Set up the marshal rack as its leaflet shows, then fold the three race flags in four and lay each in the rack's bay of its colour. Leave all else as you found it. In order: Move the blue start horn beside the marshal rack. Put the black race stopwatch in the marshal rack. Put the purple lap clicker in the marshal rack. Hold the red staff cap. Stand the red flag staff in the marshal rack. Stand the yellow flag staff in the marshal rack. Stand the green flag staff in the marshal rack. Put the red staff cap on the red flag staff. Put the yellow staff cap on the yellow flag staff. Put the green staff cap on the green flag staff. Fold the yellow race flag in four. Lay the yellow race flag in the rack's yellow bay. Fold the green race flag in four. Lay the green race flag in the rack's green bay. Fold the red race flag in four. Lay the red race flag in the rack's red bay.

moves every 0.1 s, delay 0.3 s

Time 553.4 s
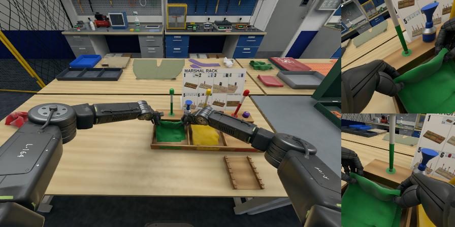C546 R514641370448585490504514599000t513535604i518547606m503548605r490543602l477544592e585586296 L482641372525596486497486401001t514464602i518451605m503451604r489455602l476453592e419565307 E500545

Rt500491500i500507500m500505500r500506499l500507500 Lt499508501r500494500l501493500
Rt500496500l500503500
Rt500499500 Lt500501500
hold
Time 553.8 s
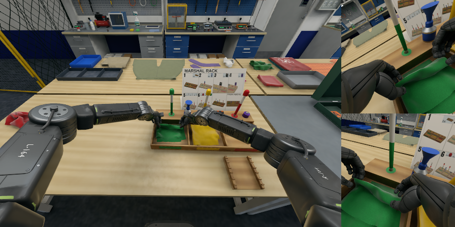C546 R514642370448585490504514599023t513522604i518557605m503557606r490557602l477558592e585586296 L482641372525596486497486401022t513478605i518443605m503443605r489444602l477443592e419566307 E500545

hold
hold
hold
hold
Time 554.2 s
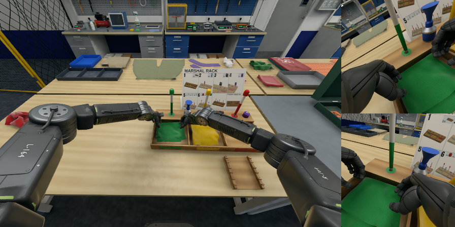C546 R514642370448585490504514599025t513520604i518558605m503558605r490558602l477559592e585586296 L482641372525596486497486401023t513479605i518443605m503443605r489442602l477441592e419566307 E500545

R500491497501500500500i500501500m500501500r500501500l500501500 L499490499t500501500i500499500m500499500r500499500l500499500
R500481495502500499500t500497500i500503500m500503500r500504500l500504500 L498479498502500500500t500503500i500497500m500497500r500497500l500497500
R502468491504500499500t500493500i500508500m500508500r500508500l500508500e514487499 L497465494503500500500t500508500i500492500m500492500r500492500l500492500
R504461485505499499500t500493500e520484496 L494457488505500501500
R508458479505499501500 L490453480505500503500
R512461473504499502500 L486453473506499505500
R515463468504499503500e521492488 L482455468505499506500e471471485
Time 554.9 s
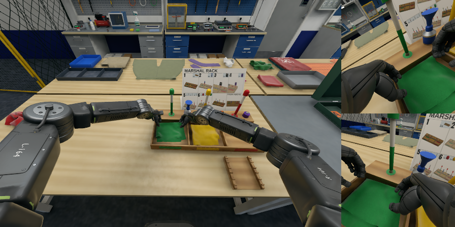C546 R514636369449586492504512599033t513517604i518563605m503563605r489563602l477565592e589583295 L481635371525596488497488401033t513483605i518438605m503438606r489437602l477435592e415561306 E500545

R518465464504498503500e535488475 L480457466505499506500t500502500i500498500m500498500r500498500l500498500
R521467461504498504500e537486471 L477460466505499507500t500504500i500496500m500496500r500496500l500496500
R524469459504498504500t500497500i500502500m500502500r500503500l500503500e538483468 L475465467505499507500
R525471459504498504500t500496500i500504500m500504500r500504500l500504500e536484465 L469471471503499507500
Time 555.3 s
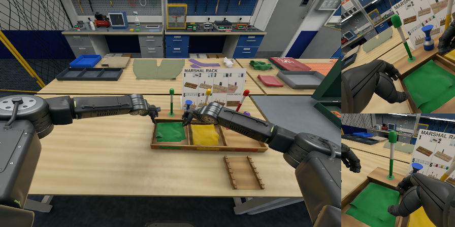C546 R518624361448585496503507600040t513513604i518566605m503566605r489566602l477567592e599579289 L477620364520598494498495400039t512487605i518434605m503435605r489434602l477433592e405552301 E500545

R526473460504498504500l500504500e534482463 L464476475501499506500
R529475462503498506500 L465483481500500505500
R533477465501499508500 L471488485499500504500
R537479467500499509500 L482493491
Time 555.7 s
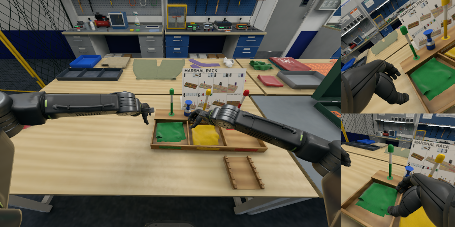C546 R526613348444583500501501600046t513510604i518569605m503569605r489569602l477571592e611574279 L467609354513599500500500400047t512490605i518431605m503431605r489430602l477429592e395546294 E500545

R539480470499500509500 L491496495
R542481470500500509500
R543483471500500509500
R538486476500499508500
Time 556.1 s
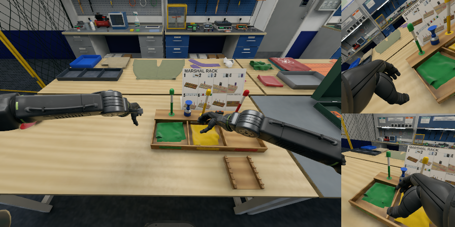C546 R535606339438579501501499600047t513509604i518570605m503570605r489570602l477572592e621567264 L460606350510600500500500400047t512490605i518431605m503431605r489430602l477429592e390545289 E500545

R530490482500500507500
R519494490 L499500499
hold
hold
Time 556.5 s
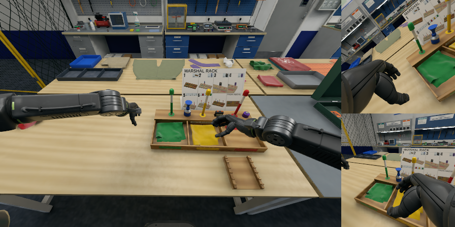C546 R548601330431573501500499600048t513509604i518570605m503570605r489570602l477572592e626558249 L459606350509600499500499400047t512490605i518431605m503431605r489430602l477429592e390544289 E500545

hold
hold
hold
hold
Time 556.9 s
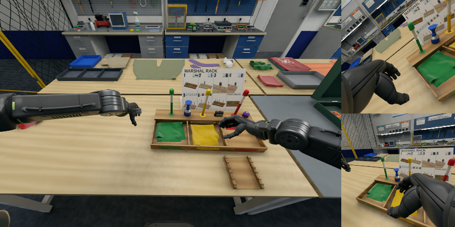C546 R551600329429571501501499600048t513509604i518570605m503570605r489570602l477572592e627557246 L459606350509600499500499400047t512490605i518431605m503431605r489430602l477429592e390545289 E500545

hold
L499499499
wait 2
B500501500
L499500499 B500505500
B500511500
B500518500
B501524500
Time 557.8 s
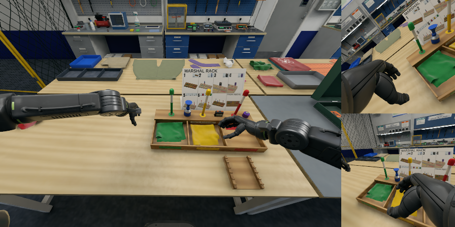C546 R551600329429571501501500600048t513509604i518570605m503570605r489570602l477572592e626557246 L459606350509600499500499400047t512490605i518431605m503431605r489430602l477429592e389545289 E500545

B501530500
B501536500
B500541500
R499499498 B500546500
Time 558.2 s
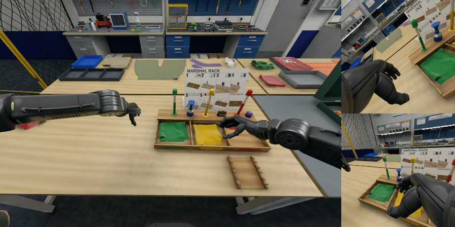C546 R551600329429571501501499600048t513509604i518570605m503570605r489570602l477572592e625557246 L459606350509600499500499400047t512490605i518431605m503431605r489430602l477429592e388545289 E500545

B501551500
B501557500
B501561500
B501564500
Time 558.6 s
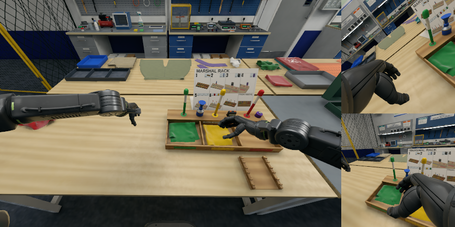C546 R551600329429571501501500600048t513509604i518570605m503570605r489570602l477572592e623556246 L459606350509600499500499400047t512490605i518431605m503431605r489430602l477429592e386545289 E500545

B501567500
B501570500
B501573500
B502575500
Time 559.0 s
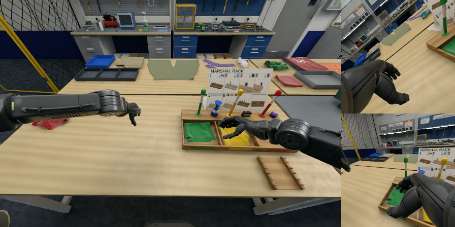C546 R551600329429571501501500600048t513509604i518570605m503570605r489570602l477572592e623556246 L459606350509600499500499400047t512490605i518431605m503431605r489430602l477429592e386545289 E500545

B501577500
B501578500
L499499499 B501578500
B502578500
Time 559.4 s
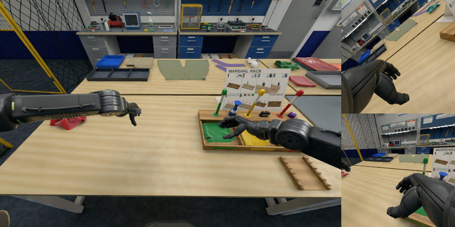C546 R551600329429571501501500600048t513509604i518570605m503570605r489570602l477572592e623557246 L459606350509600499500499400047t512490605i518431605m503431605r489430602l477429592e386545289 E500545

B502577500
B501576500
B501575500
B501573500
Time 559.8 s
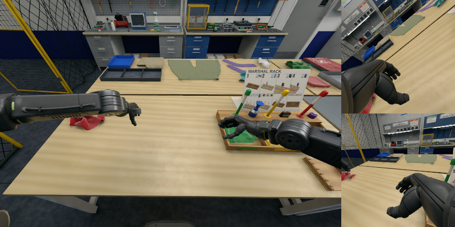C546 R551600329429571501501499600048t513509604i518570605m503570605r489570602l477572592e623556246 L459606350509600499500499400047t512490605i518431605m503431605r489430602l477429592e386545289 E500545

B501571500
B501567500
B501564500
B501560500
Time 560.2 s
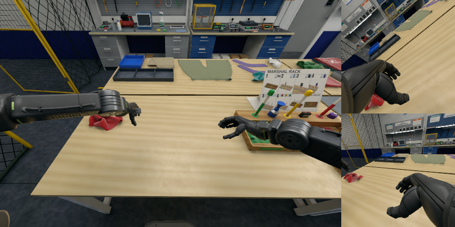C546 R552600328429571501501500600048t513509604i518570605m503570605r489570602l477572592e627556246 L459606350509600499500499400047t512490605i518431605m503431605r489430602l477429592e390545289 E500545

B501556500
B501551499
B501546500
B501541500
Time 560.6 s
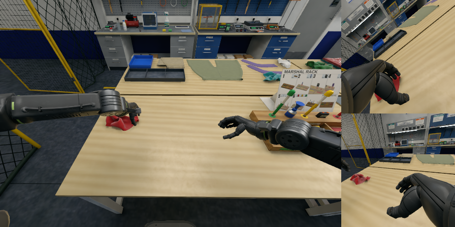C546 R552600328429571501501500600048t513509604i518570605m503570605r489570602l477572592e625556246 L459606350509600499500499400047t512490605i518431605m503431605r489430602l477429592e388545289 E500545

B501535500
B500530500
B500524500
B500518500
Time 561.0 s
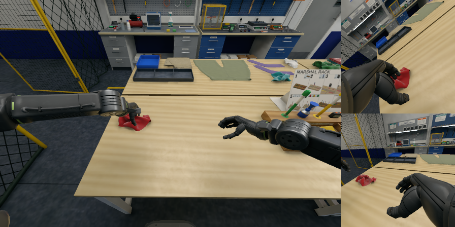C546 R552600328429571501501500600048t513509604i518570605m503570605r489570602l477572592e626556246 L459606350509600499500499400047t512490605i518431605m503431605r489430602l477429592e389545289 E500545

B501511500
hold
hold
hold
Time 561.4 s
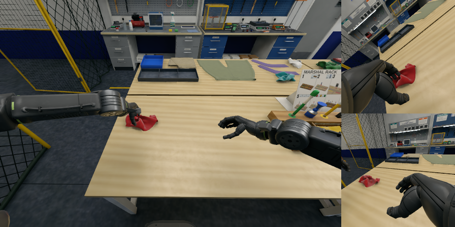C546 R552600329429571501501499600048t513509604i518570605m503570605r489570602l477572592e628556246 L459606350509600499500499400047t512490605i518431605m503431605r489430602l477429592e391545289 E500545

hold
hold
hold
hold
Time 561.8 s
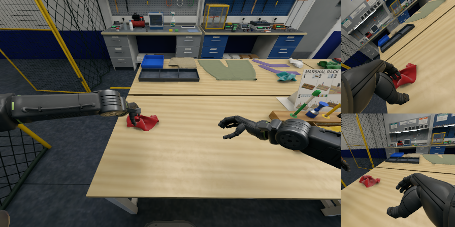C546 R551600328429571501501500600048t513509604i518570605m503570605r489570602l477572592e627556246 L459606350509600499500499400047t512490605i518431605m503431605r489430602l477429592e390545289 E500545

hold
hold
L504505509500502501500
L508511520500504501500
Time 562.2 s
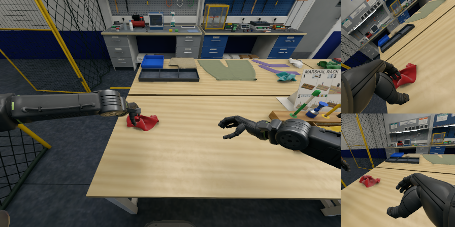C546 R551600328429571501501500600048t513509604i518570605m503570605r489570602l477572592e627556246 L459606350509600499500499400047t512490605i518431605m503431605r489430602l477429592e390545289 E500545

L514521536501507502500
L518528546501509502500
L519533551502510503500e538515531
L519536550502511503500
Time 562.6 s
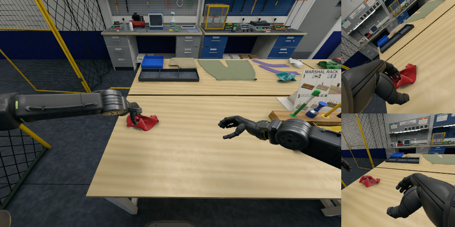C545 R551600329429571501501499600048t513509604i518570605m503570605r489570602l477572592e627557246 L460608354508600499497499400047t512490605i518431605m503431605r489430602l477429592e394546293 E500545

L517535546502511503500
L516535542502511503500
L514534538502511503500
L513534534502511503500
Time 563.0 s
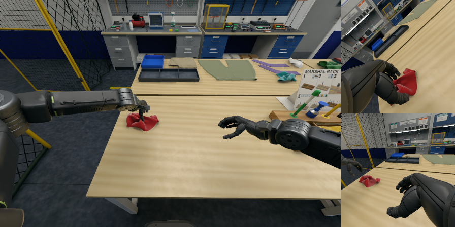C546 R551600328429571501501500600048t513509604i518570605m503570605r489570602l477572592e627556246 L466618369505600498486499401047t512491605i518431605m503431605r489430602l477429592e406551302 E500545

L510535529502509503500
L507535524502507502500
L505535522502505501500
L504535520
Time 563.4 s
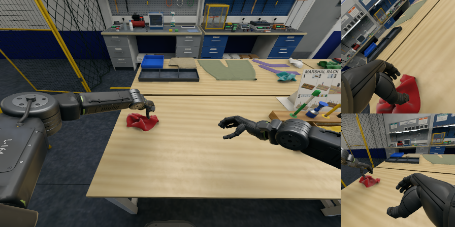C546 R551600328429571501501500600048t513509604i518570605m503570605r489570602l477572592e627556246 L471630382501600498474499403047t512491605i518431605m503431605r489430602l477429592e418559308 E500545

L504533516502502500500
L503530511501502500500
L502526505
L500523501501501500500
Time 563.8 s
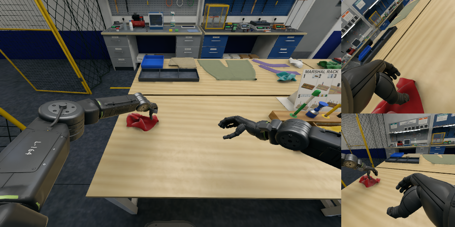C546 R551600328429571501501500600048t513509604i518570605m503570605r489570602l477572592e627556246 L473641389500600499469499405047t512491605i518431605m503431605r489430602l477429592e428568309 E500545

L499520499
L498518498
L498513499
L498510498
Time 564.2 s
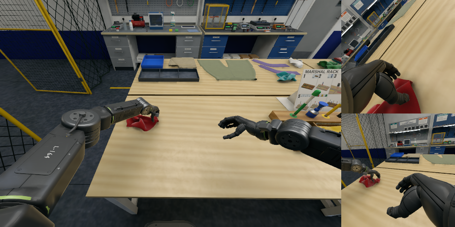C546 R551600328429571501501500600048t513509604i518570605m503570605r489570602l477572592e627556246 L474649391500600499467499406047t512491605i518431605m503431605r489430602l477429592e433575309 E500545

hold
hold
hold
hold
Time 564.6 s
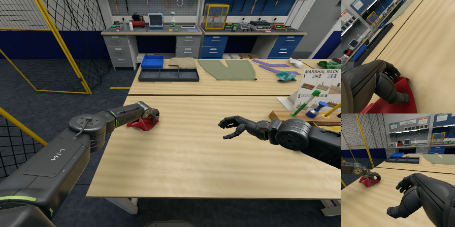C546 R551600328429571501501500600048t513509604i518570605m503570605r489570602l477572592e627556246 L474654391500600500467500406047t512491605i518431605m503431605r489430602l477429592e435578308 E500545

hold
hold
hold
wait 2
Lt500498500i500501500m500501500r500505500l500504500
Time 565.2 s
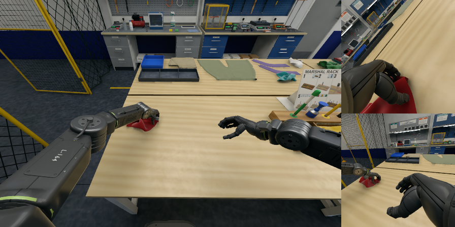C546 R551600328429571501501500600048t513509604i518570605m503570605r489570602l477572592e627556246 L473654391500600500467500406047t512491605i518431605m503431605r489430602l477429592e436578308 E500545

Lt501492499i500504500m500502499r500506500l500506500
Lt500497500i500502500m500502500r500502500l500500499
Lt500495500i500503500r500504500l500503499
Lt500489499i500506500m500504500r500504500l500504500
Lt501484497i499509499m500506499
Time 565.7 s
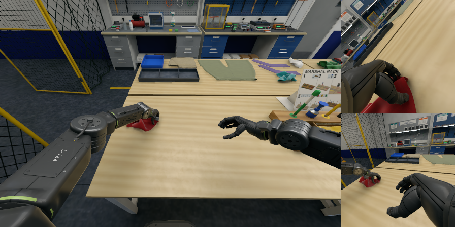C546 R551600328429571501501500600048t513509604i518570605m503570605r489570602l477572592e627556246 L473654391500600500467500406041t513487604i518433605m503432605r489435602l477433592e436578308 E500545

Lt501481496i499511499m500507499r500504500l500504500
Lt501486496i500509498m500507499r500505500l500505500
Lt501489497i500508499m500507499r500505500l500505500
Li500506499m500506499r500506500l500506500
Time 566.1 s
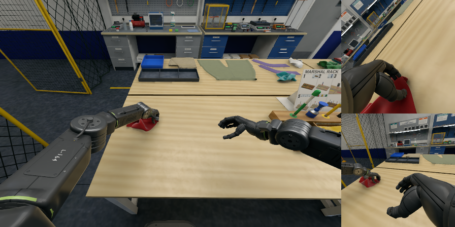C546 R551600328429571501501500600048t513509604i518570605m503570605r489570602l477572592e627556246 L473654391500600500467500406023t513474603i517440605m503437605r489438602l477437592e436578308 E500545

Lt500495498i500505499m500505499r500505500l500505500
Lt500496499i500505499m500505500r500505500l500505500
Lt500496499
Lt500495499i500505499m500503500r500503500l500503500
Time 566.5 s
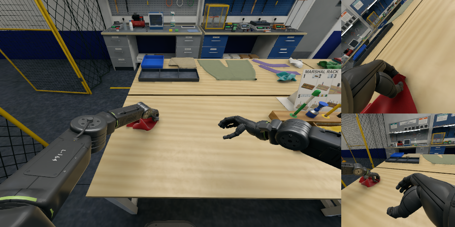C546 R551600328429571501501500600048t513509604i518570605m503570605r489570602l477572592e627556246 L473654391500600500467500406002t514462599i517449603m503445604r489445602l477443592e436578308 E500545

Lt500494498i500506498m500503499r500503500l500503500
Li500507498m500503499r500503500l500503500
Lt501493498
Li499508498r500502500
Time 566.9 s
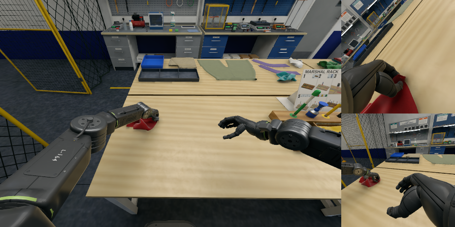C546 R551600328429571501501500600048t513509604i518570605m503570605r489570602l477572592e627556246 L473654391500600500467500406000t514461600i518450604m503449604r489449602l477447592e436578308 E500545

Lt501493497m501502500l500502500
Lt501492496i499510497m501503500r500502500
Ll500502500
Lr500502500
Lt501491496i500510497l500501500
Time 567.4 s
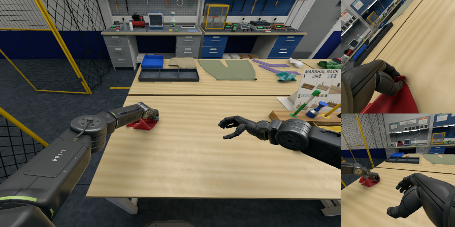C546 R551600328429571501501500600048t513509604i518570605m503570605r489570602l477572592e627556246 L473654391500600500467500406000t514461601i517450605m504452604r489453602l477451592e436578308 E500545

hold
Lm500503499l500501500
Lt501490496i499510496r500501500
Ll500501500
hold
Li499511496m500503499l500501500
hold
R498499499 L500498498
R495499501500500504500 L499496498t502490495m500504499r500501500e500495502
R490499504499499508500 L499492498
R485500509499499513500 L498487498
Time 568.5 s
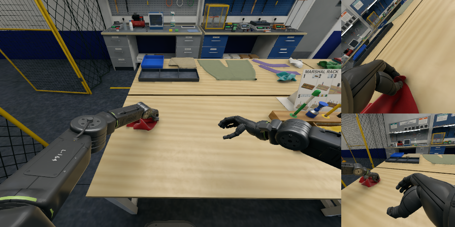C546 R551600328429571501501500600048t513509604i518570605m503570605r489570602l477572592e627556246 L474654391500600500467500406000t513460601i517450605m504453604r489455602l477454592e436578308 E500545

R480500513500499518500 L499482497i500512496
R476501515500500520500 L499478496t502489495l500501500
R475502516500501522500 L500474495
R475503516500501522500 L500472494m500504498
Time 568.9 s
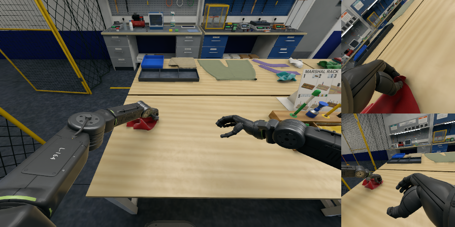C546 R547600331421562499500501600048t513509604i518570605m503570605r489570602l477572592e626559249 L473651391500600500467500406000t513460601i517450605m503453605r489456602l477454592e434575309 E500545

R475504517500501522500 L499470494499499499500r500501500
R475504516500501522500 L500466493499498497500
R475504515500501522500 L499463491498498495500e481476499
R479503512501501519500 L500458489498498494500
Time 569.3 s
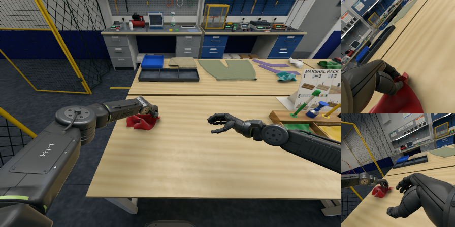C546 R539600336409541499499501600048t513509604i518570605m503570605r489570602l477572592e624567255 L474643390500600500467500406000t514461601i518450605m503454604r489456602l477455592e428568310 E500545

R483502509501501515500 L500455487498498494500
L501452485498498495500
L501451483498498495500
L502450481498498495500e480473492
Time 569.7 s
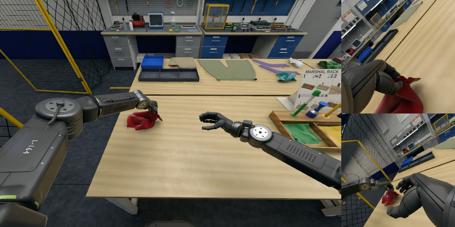C546 R532601341402520500500500600048t513509604i518570605m503570605r489570602l477572592e618584257 L474629387506600498470500405000t514461601i518450605m503454604r489457602l477455592e422560309 E500545

L502451480498498494500e479474491
L503452480497498494500e482475491
R499499499 L504453481497498494500e485476491
L504456480497499494500
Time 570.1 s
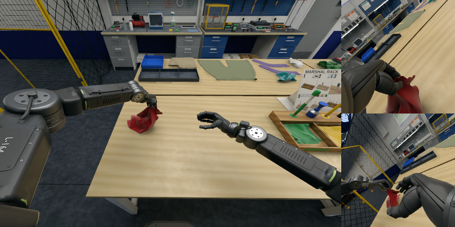C546 R531601342402517500500500600048t513509604i518570605m503570605r489570602l477572592e616586258 L475615382511599497472501404000t514460601i518450605m503454604r489457602l477455592e414551306 E500545

R499500499 L503458479498499494500
L504458478498500493500
L504459477497500492500
L505461476497500492500
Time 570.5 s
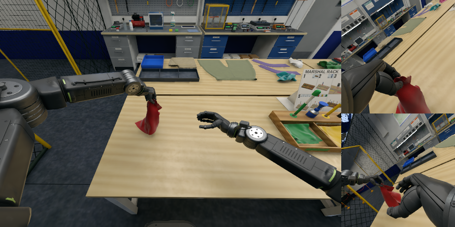C546 R531601342402517500500500600048t513509604i518570605m503570605r489570602l477572592e616586258 L476601376517598495474500404000t514460601i518450605m503454604r489457602l477455592e409544303 E500545

L506463474497500492500
L507463472498500493500e487485488
L508463470498500493500e488484488
L507462469498500493500
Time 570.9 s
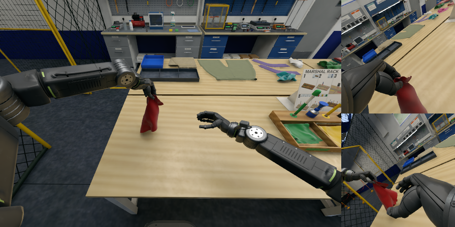C546 R531601342402518500500500600048t513509604i518570605m503570605r489570602l477572592e616586258 L478589369525596493474500403000t514460601i518450605m503454604r489457602l477455592e403540299 E500545

L507462468497501492500
L507463468497501492500
L507464468497501492500
L507470472498500494500
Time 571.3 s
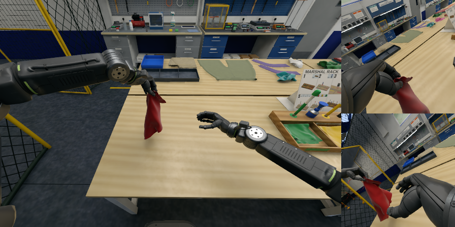C546 R531601342402517500500500600048t513509604i518570605m503570605r489570602l477572592e616587258 L481577360533594491474500403000t514460601i518450605m503454604r489457602l477455592e399535295 E500545

L506476478498500495500
L504485486
hold
hold
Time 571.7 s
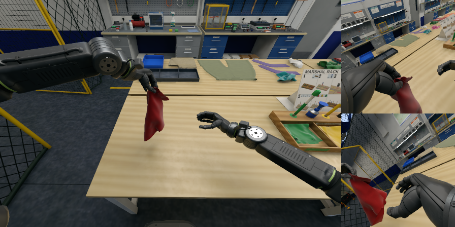C546 R531601342402518500500500600048t513509604i518570605m503570605r489570602l477572592e616587258 L483567351539591489474500403000t514460601i518450605m503454604r489457602l477455592e396533291 E500545

L500499498
hold
hold
hold
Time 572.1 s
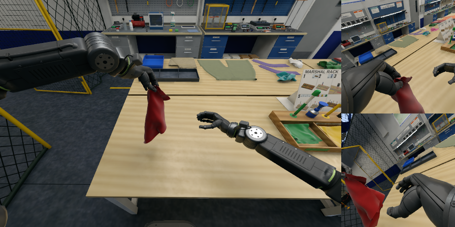C546 R531601342402518500500500600048t513509604i518570605m503570605r489570602l477572592e616587258 L484565349541591488474499403000t514460601i518450605m503454604r489457602l477455592e395532291 E500545

hold
hold
hold
hold
